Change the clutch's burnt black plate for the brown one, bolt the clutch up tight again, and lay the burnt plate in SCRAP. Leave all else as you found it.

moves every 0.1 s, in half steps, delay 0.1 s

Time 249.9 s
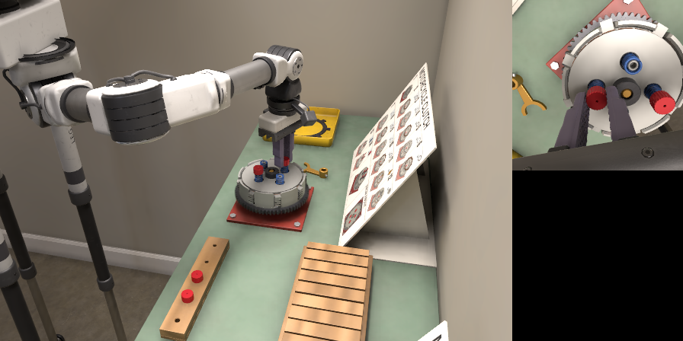C531 R511642496500600500425500434021e452575428

R498500500500614500500
R498500498500584500500
R497500496500552502500
R495500497500524502500
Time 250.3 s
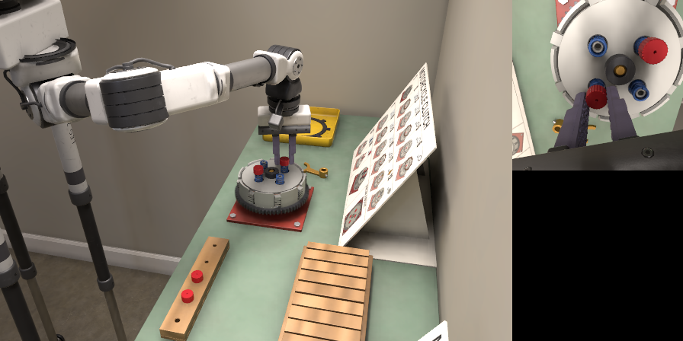C531 R512642497501600500400501506021e452571430

hold
hold
R496500499498510502500
R496498499498518502500
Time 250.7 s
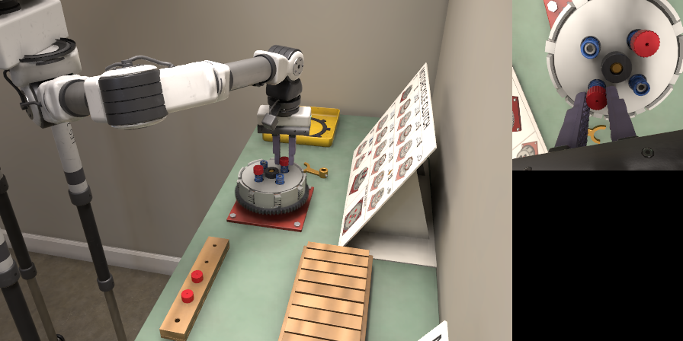C531 R512642497500600501401500516020e451571430

R496498499500514500500
hold
hold
R494498499500502502514
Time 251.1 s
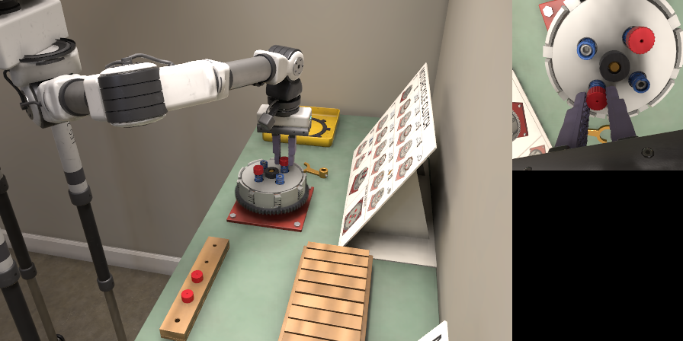C531 R512642497500600501403500525020e451570430

hold
hold
hold
hold
R500500500
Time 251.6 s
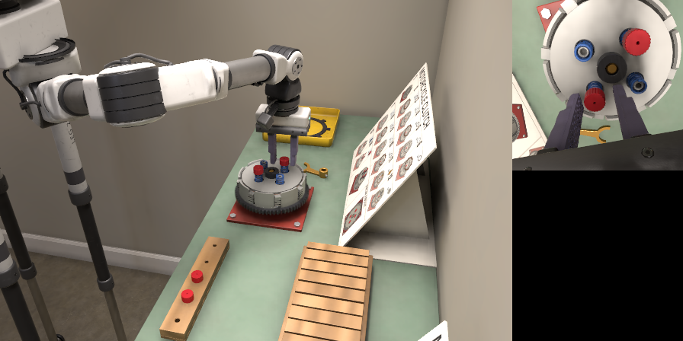C531 R511642496500600501403500525034e451570430

R502498500
R502476500
R500454498500496500500
R486450478500484500500
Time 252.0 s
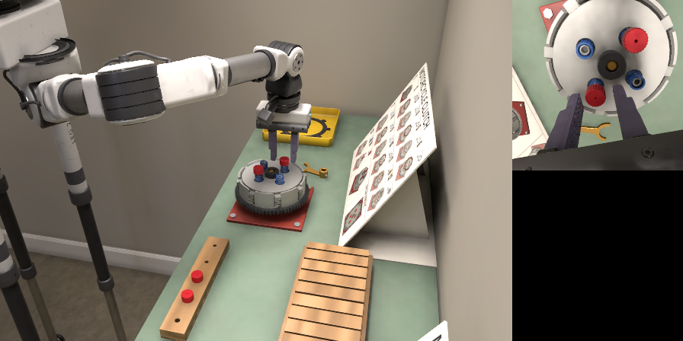C531 R511638496500600501403499525034e451569430

R473460456500470500505
R459482434500456500500
R451500419500446500500e428520442
R448506413500440500500e422528441
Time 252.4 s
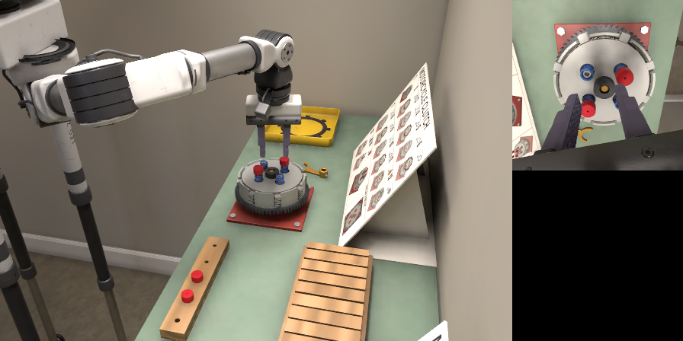C531 R504632485500600501400500499039e442566424

R448504413498438500497e419526448
R446502413498440500500
R442498414500440500500
R444500414500440502500
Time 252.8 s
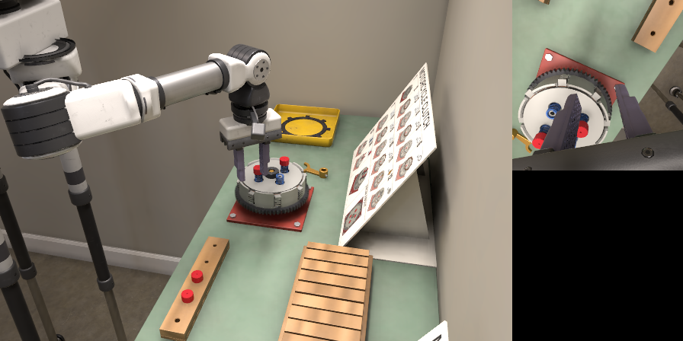C531 R494632468500600500408500460039e423572412

R446506413498440502500
R448508415500438500500
R446508415500438500500
R444512414500438500500
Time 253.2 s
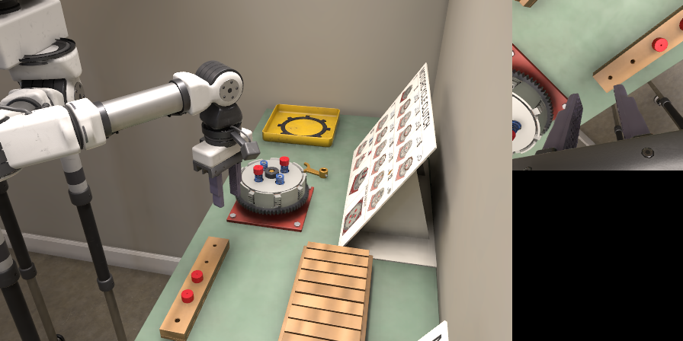C531 R480633447500600500440500420036e403578405

R448518415498436500500
R456538424498436500500
R464560439498440500500
R478570465500452502500e469550499
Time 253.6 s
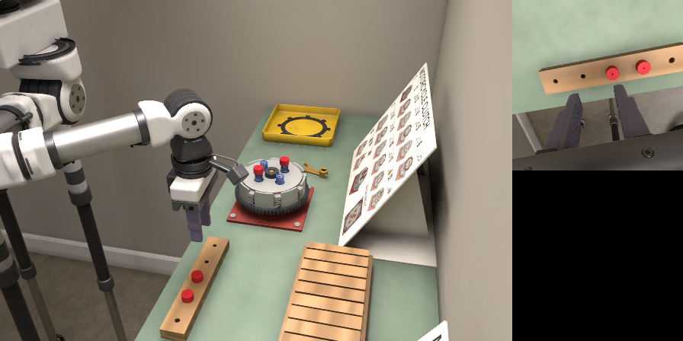C531 R471638431500600500478500402036e385586404

R492568487500464502500e488544498
R497556496500476500500
R498540498498484500500
R498522498
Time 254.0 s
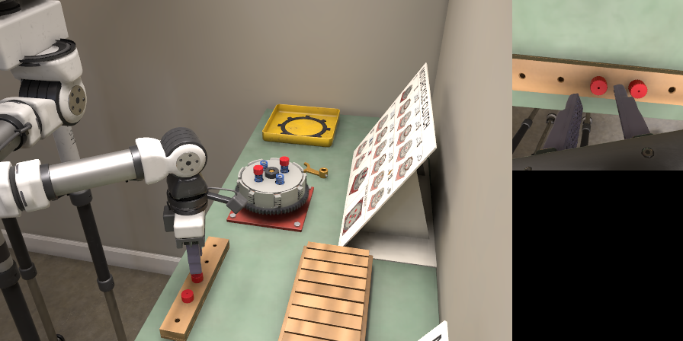C531 R468653426500600500509500400036e380595404

R500508500500498500500
hold
hold
R500512500
R500524500
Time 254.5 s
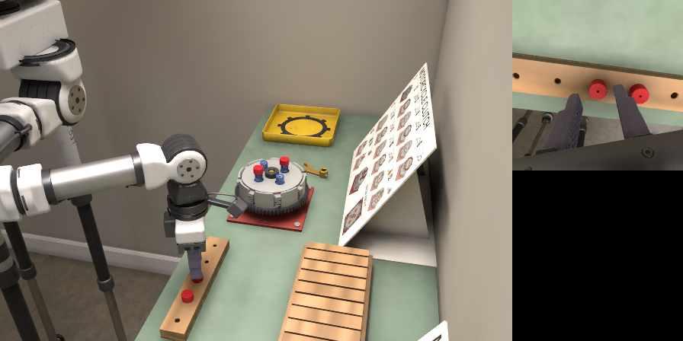C531 R467655426499600500511500401036e380596404

R500526502
R500522500
R500516500
R500512500500500498464
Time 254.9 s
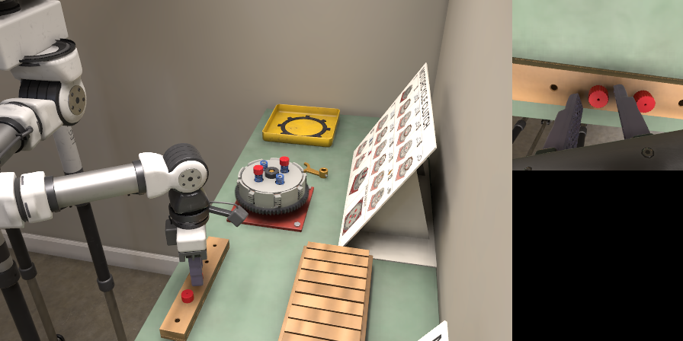C531 R467660426499600500511500401036e380599404

hold
R500500498500500500500
hold
R500500500
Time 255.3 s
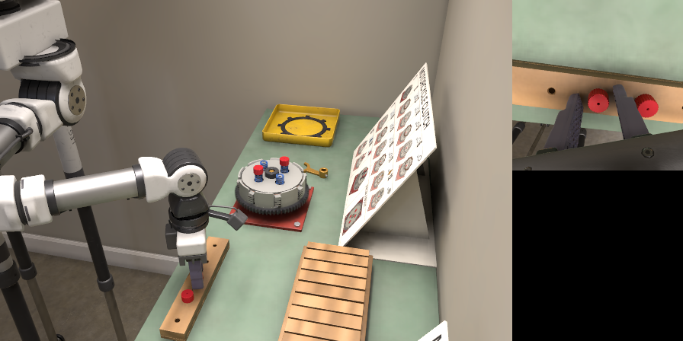C531 R467662426500600500511500401035e380600404

hold
R500498500
R500484500500498500500
R498470500500492500500
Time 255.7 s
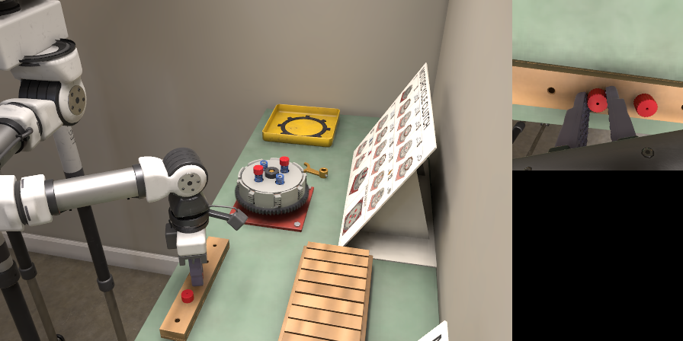C531 R467661426500600500511500401020e380600404

R498460500500468500500
R500454498500442500500
R500454498500430500500e498482500
R498456498500430500500e496486501
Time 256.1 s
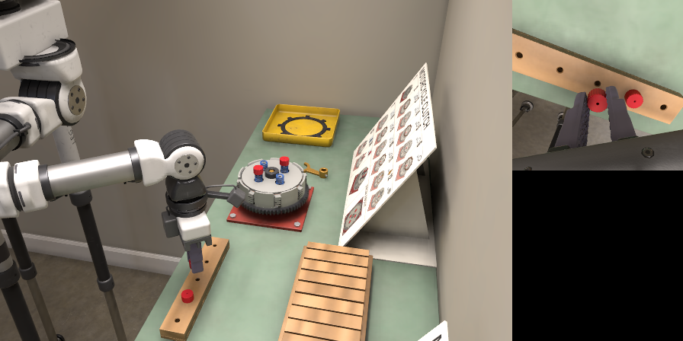C531 R467652426500600499540499409020e380595404

R498464500500444502500e502490500
R500472500500460502500
R502486500500478500500
R500496500
